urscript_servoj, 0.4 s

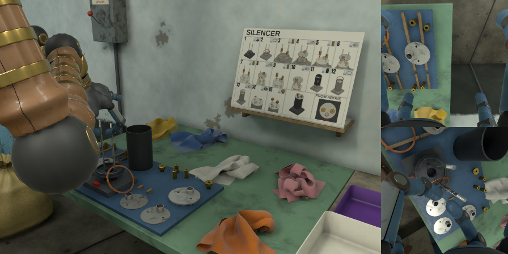R joints 77 23 -126 123 2 -88 119, 500 -16 195, 42 12 -90, 42 -90 8, 15, tips 0 -17 163, 146 0 158, 0 17 163, -146 0 157. L joints -16 1 28 112 0 -112 -58, 517 331 168, 0 0 -100, -70 72 0, 195, tips 0 110 179, 110 0 179, 0 -110 179, -110 0 179. Torso joints 621. Base. Camera -64 -776 540, 74 58 -33, 61 -79 0
servoj([1.3509, 0.4030, -2.1985, 2.1504, 0.0422, -1.5331, 2.0682]) # right
rq_move(235) # right
set_thumb([0.000, -0.017, 0.163]) # right
set_index([0.146, 0.000, 0.158]) # right
set_middle([0.000, 0.017, 0.163]) # right
set_ring([-0.146, 0.000, 0.157]) # right
servoj([-0.2774, 0.0102, 0.4857, 1.9567, -0.0019, -1.9618, -1.0084]) # left
rq_move(0) # left
set_thumb([0.000, 0.110, 0.179]) # left
set_index([0.110, 0.000, 0.179]) # left
set_middle([0.000, -0.110, 0.179]) # left
set_ring([-0.110, 0.000, 0.179]) # left
set_torso([0.621])
set_base([0.000, 0.000, 0.0000])

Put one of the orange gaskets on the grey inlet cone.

servoj([1.3652, 0.4282, -2.2712, 2.0314, 0.0160, -1.3909, 2.1258]) # right
set_thumb([0.000, -0.018, 0.163]) # right
set_index([0.145, 0.000, 0.158]) # right
